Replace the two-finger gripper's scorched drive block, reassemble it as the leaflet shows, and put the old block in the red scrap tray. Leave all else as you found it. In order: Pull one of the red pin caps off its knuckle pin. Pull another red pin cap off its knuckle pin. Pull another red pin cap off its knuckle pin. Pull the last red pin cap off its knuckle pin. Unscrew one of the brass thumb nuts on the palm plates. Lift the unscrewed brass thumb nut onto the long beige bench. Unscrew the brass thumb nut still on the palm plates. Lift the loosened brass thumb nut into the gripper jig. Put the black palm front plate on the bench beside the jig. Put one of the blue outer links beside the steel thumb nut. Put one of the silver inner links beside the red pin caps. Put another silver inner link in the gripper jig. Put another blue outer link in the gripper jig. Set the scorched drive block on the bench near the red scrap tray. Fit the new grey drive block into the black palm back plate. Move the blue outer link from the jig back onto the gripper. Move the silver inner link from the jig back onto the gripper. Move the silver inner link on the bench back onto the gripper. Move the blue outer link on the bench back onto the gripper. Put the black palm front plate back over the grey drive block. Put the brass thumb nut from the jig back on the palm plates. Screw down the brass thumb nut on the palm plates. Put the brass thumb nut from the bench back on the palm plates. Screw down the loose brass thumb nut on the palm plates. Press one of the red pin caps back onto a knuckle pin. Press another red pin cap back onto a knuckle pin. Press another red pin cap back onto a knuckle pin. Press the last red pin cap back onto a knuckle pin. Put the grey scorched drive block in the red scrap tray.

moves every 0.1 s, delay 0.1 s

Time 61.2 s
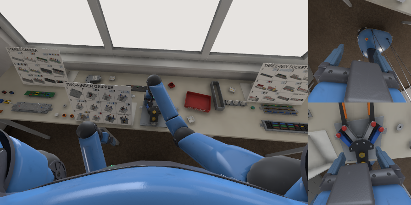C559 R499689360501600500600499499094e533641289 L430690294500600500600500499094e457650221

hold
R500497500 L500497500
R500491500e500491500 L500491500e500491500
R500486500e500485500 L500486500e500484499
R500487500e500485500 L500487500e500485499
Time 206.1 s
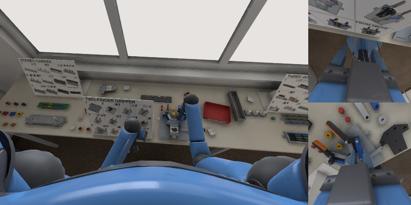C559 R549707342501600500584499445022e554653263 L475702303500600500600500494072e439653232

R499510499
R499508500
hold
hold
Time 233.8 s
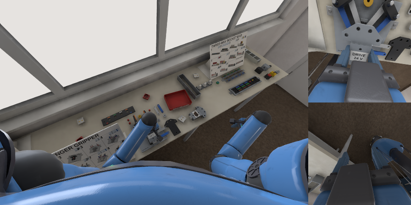C559 R629703315500600499495499400072e572652262 L494706313500600500588500548056e448655248

L500504499
L500504499
L500503500
L500503500
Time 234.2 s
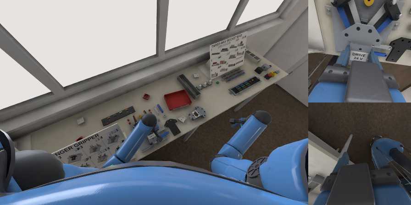C559 R629703315500600499495499400072e572652262 L494708313500600500588500548056e447655248

L500504500
L500504500
L500503500
L500503500
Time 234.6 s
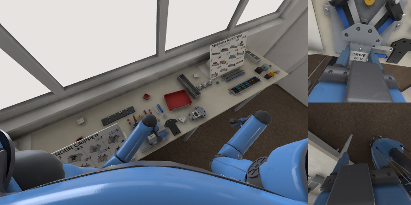C559 R629703315500600499495499400072e572652262 L494710313500600500588500548056e447655248

L501504500
L501504500
L500503500
L500503500
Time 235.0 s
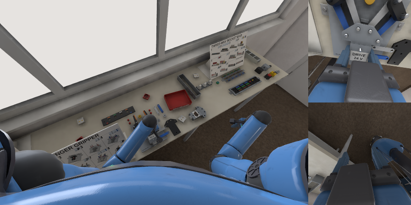C559 R629703315500600499495499400072e572652262 L494712314500600500588500548056e447655248

L499504500
L499503500
hold
hold
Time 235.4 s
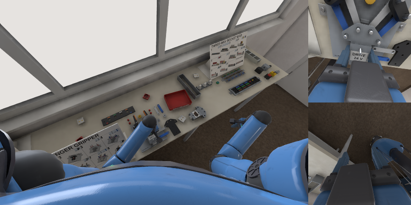C559 R629703315500600499495499400072e572652262 L494714314500600500588500548056e447655248

hold
L500500499500500500516
L500499499
hold
hold
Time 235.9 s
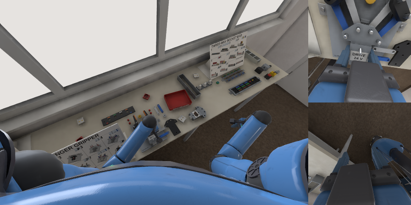C559 R629703315500600499495499400072e572652262 L494714314501600500588500548063e447655248

hold
hold
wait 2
R491498500500500500460 L499490500
R479497500500500500460 L500480500
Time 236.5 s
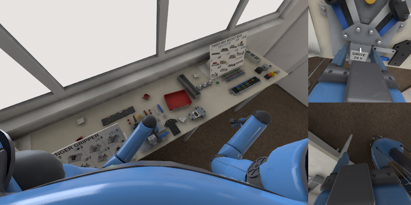C559 R629703315500600499495499400072e571652262 L494714313500600500588500548072e447655248

R465499500500500500460 L500477500500501500500
R454500499500500500463 L500478499500502500500
R446500499 L499482495500504500500
R442500500 L498487490500506500500
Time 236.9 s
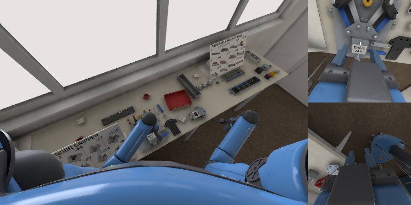C559 R612702315500600499494499400032e563654256 L494704313501600500589499546072e447655248

R439502500 L496492483500510500500
R437503499 L495494477500515500500
R439502500 L491497471500521500500
R442501501 L489500467500525500500
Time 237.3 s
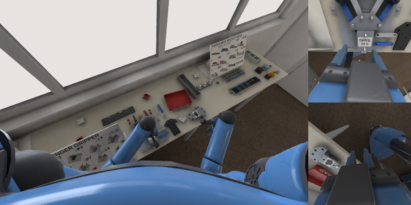C559 R585703315501600499495499400026e553655244 L492700305501600500596499528072e444655243

R448499500 L490501467500523500500
R456498498 L493501471499518500500
R464499500 L496501480499512500500
R471500503 L497500487500506500500
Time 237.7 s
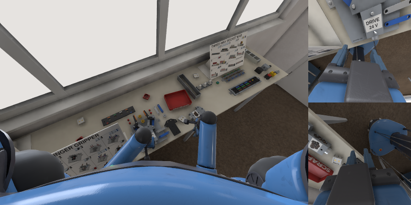C559 R563703314501600499495499400026e553654236 L489701291501600500600499497072e434653234

R480501502 L499500494500502500500
R487500501 L500500498
hold
hold
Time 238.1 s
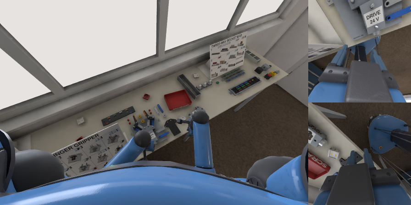C559 R555703314500600499494499400026e554654236 L488701288501600500600499493072e431652232

R500500500
hold
hold
B498499507
B495497520
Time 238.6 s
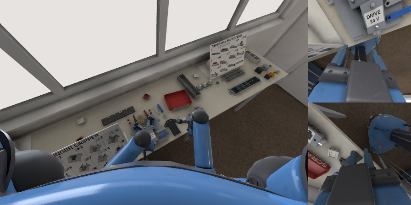C559 R555703314500600499494499400026e554654236 L488701288501600500600499493072e431652232

B492494534
L500499499 B489492545
B487490556
B485488564
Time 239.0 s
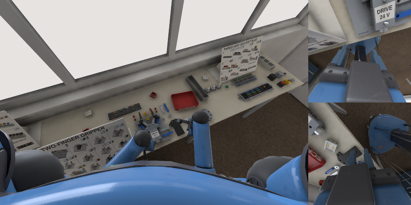C559 R555703314500600499495499400026e554654235 L488701288501600500600499493072e431652234

B484487569
B483487572
B484487572
B485488568
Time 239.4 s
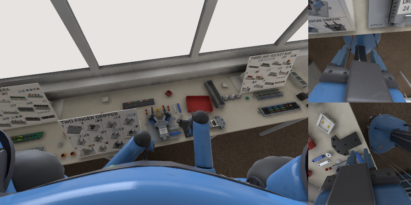C559 R555703314500600499495499400026e554654235 L488701288501600500600499493072e431652235

L500500500 B486489562
B487491553
B490493542
B493495530
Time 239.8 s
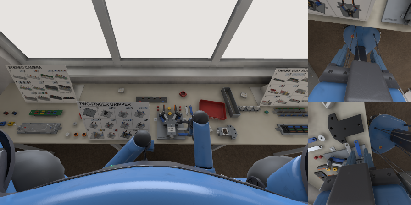C559 R555703315500600499495499400026e554654236 L488701289501600500600499493072e431652234

B496497517
hold
hold
hold
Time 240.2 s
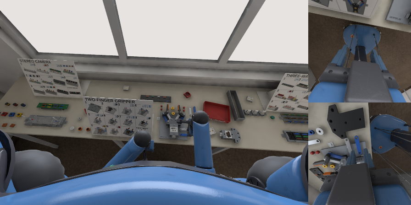C559 R555703315500600499495499400026e554654236 L488701289501600500600499493072e431652232

hold
hold
R499507501
R497516504
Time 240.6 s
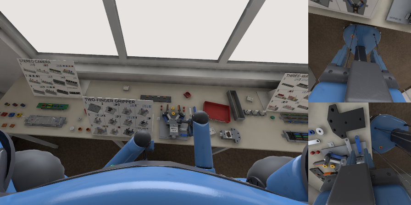C559 R555703315500600499494499400026e554654236 L488701288501600500600499493072e432652232

R497522504
R498526502
R499525501501499500500
R500520500
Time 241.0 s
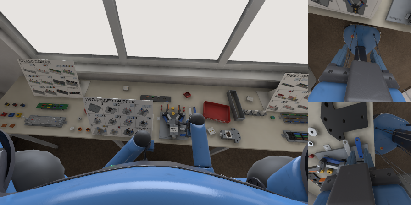C559 R554714316500600499495499400026e555654236 L488701288501600500600499493072e432652232

R501515500
R500511500500500500483
R499506500
hold
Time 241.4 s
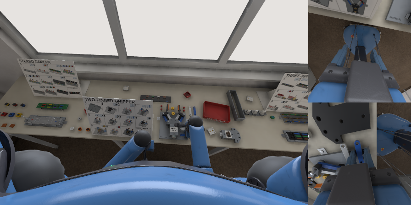C559 R554720316500600499496499400026e554654237 L488701289501600500600499493072e431652232

hold
hold
hold
hold
R500499500500500500494
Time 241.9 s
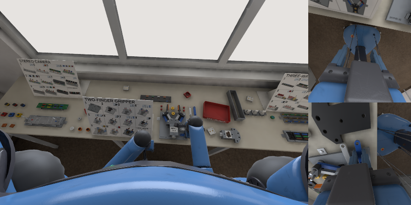C559 R554720316500600499496499400015e555654237 L488701288501600500600499493072e431652232

hold
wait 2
R501492500 L497497502500500500522
R501484501 L493495506
R500476501 L488496511
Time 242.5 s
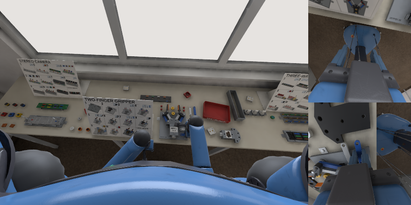C559 R554718316500600499496499400015e554654236 L487700289501600500600499494072e432652232

R499472501 L485497514
R499474501500498500500 L484498515500499500500
R499479502500496500500 L484499514
R499484506500492500500 L488500511
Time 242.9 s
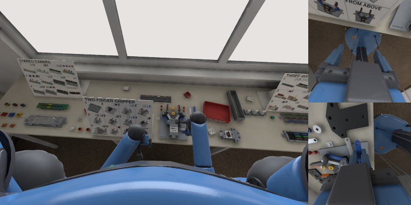C559 R554707316500600500498500400015e555654237 L480699295501600499600499494094e435652230

R498488511499487500500 L493500507
R496493519499480500500 L497500503
R494496525500474500500 L499500501
R493498531500467500500
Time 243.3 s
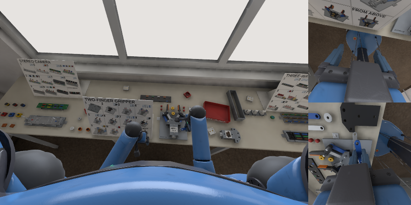C559 R553702323500600499522499403015e555655243 L477699298501600500600499494094e436653230

R492500533500462500500
R492502531500465500500
R493503527501471500500
R495504522501477500500
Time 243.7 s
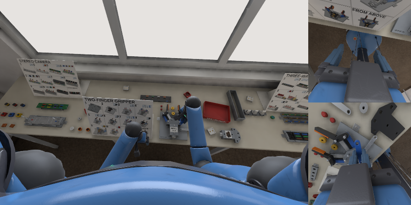C559 R549703336501600499568498427015e554654256 L477699298501600500600499494094e436653230

R496506516500483500500
R498508509500490500500
R500508504501494500500
R501505501
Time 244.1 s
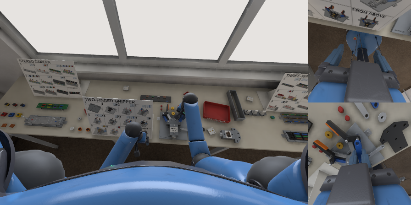C559 R548706342501600499583499444015e553653264 L477699298501600500600499494094e436653230

R501501500500499500500
hold
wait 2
R500501499
R500503498
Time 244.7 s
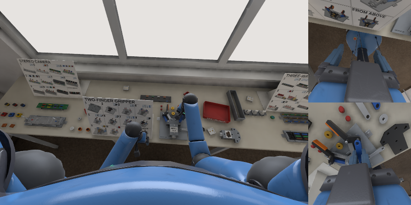C559 R548707343501600500584499446015e553653264 L477699298501600500600499494094e436653230

R500504499
R500505500500499501500
R499505500
R499505500500500500500
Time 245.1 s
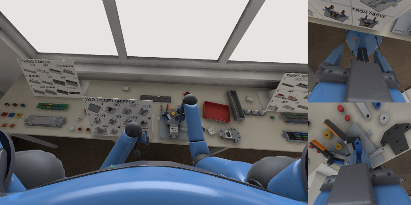C559 R548709342501600499585499447015e553653263 L477699298501600500600499494094e436653230

R499506499
R499508499
R499507499
R500505499
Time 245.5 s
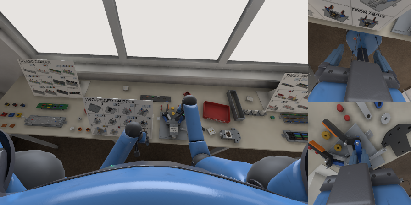C559 R548711342501600500585499447015e553653263 L477699298501600500600499494094e436653230

R500503499
hold
hold
R499500499500500500514
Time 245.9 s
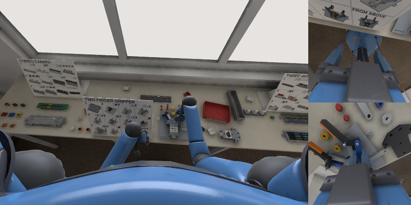C559 R548712342501600500585499447015e553653263 L477699298501600500600499494094e436653230

R500500499500500500507
hold
hold
hold
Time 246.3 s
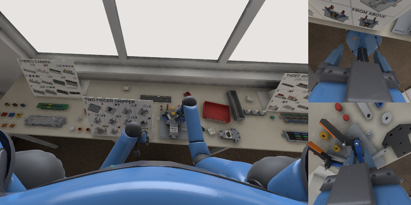C559 R548712342501600500585499447029e553653263 L477699298501600500600499494094e436653230

R500499500
hold
hold
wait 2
R500491500
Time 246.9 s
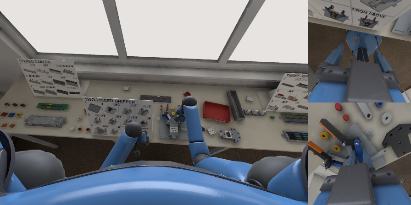C559 R548712342501600500585499447022e553653263 L477699298501600500600499494094e436653230

R501482499500501500504
R501481498500505500500
R502484496500510500500
R504488491500518500500
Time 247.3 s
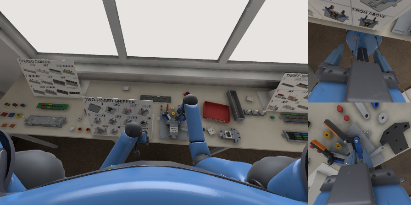C559 R549706342501600500583499444022e554653263 L477699298501600500600499494094e436653230

R507491485500526500500
R509495479500535500500
R510498475499541500500
R509501476499540500500
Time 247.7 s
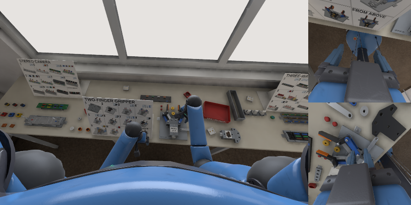C559 R551702335500600500555500416026e554654257 L477699298501600500600499494094e436653230

R507504480500535500500
R505508485500527500500
R503512490500518500500
R502518495500510500500
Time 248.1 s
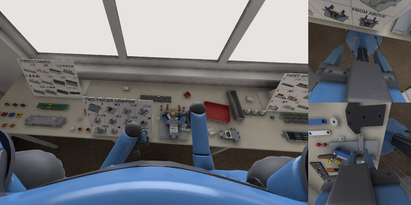C559 R554704327500600499505499400026e555655248 L477699298501600500600499494094e436653230

R501522498500504500500
R501519500
R501513500
R500507500
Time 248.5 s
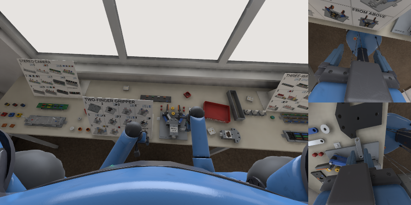C559 R555712325500600499495499400026e555655246 L477699298501600500600499494094e436653230

hold
hold
hold
hold
R499506500
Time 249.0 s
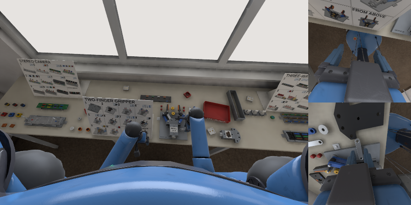C559 R555714325500600499496499400026e555655246 L477699298501600500600499494094e436653230

R498512500
R499513500
R500511499
R500507499
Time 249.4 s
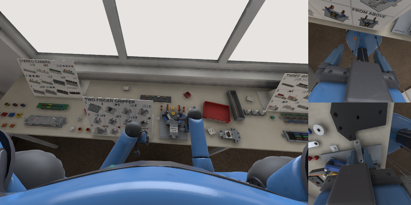C559 R555719325500600499496499400026e555655246 L477699298501600500600499494094e436653230

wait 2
R500499500500500500483
hold
R500500501
hold
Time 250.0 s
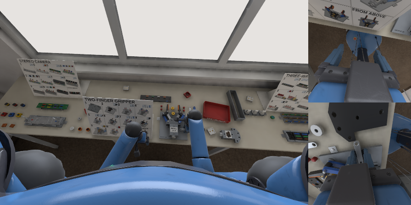C559 R555720325500600499496499400026e555655246 L477699298501600500600499494094e436653230

hold
hold
R500500500500500500494
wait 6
R500493500
R501484500
